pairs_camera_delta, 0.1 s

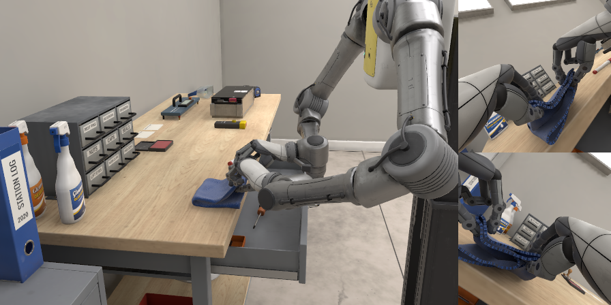R 35 54 1310, -72 65 25, -69 -70 -20, 4, tips 17 39 134, 26 59 135, 6 59 135, -11 45 63. L 21 91 1204, -48 47 74, 47 85 -24, 4, tips 17 -40 135, 26 -60 136, 7 -61 135, -11 -44 70. Camera 688, -3 -95 -32

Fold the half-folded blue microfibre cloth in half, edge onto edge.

R: position x=+6 y=+12 z=+3 rotation rx=+0.0 ry=-1.3 rz=+2.4 grip=-4 thumb thumb_x=+0 thumb_y=+3 thumb_z=-1 index index_x=-1 index_y=-2 index_z=-1 middle middle_x=+0 middle_y=-2 middle_z=+0 ring ring_x=+0 ring_y=+0 ring_z=+2 | L: position x=+6 y=+11 z=+2 rotation rx=+1.7 ry=+0.5 rz=+1.7 grip=-2 thumb thumb_x=+0 thumb_y=-2 thumb_z=-1 index index_x=-1 index_y=+2 index_z=-1 middle middle_x=+0 middle_y=+1 middle_z=+0 ring ring_x=+0 ring_y=+0 ring_z=-1
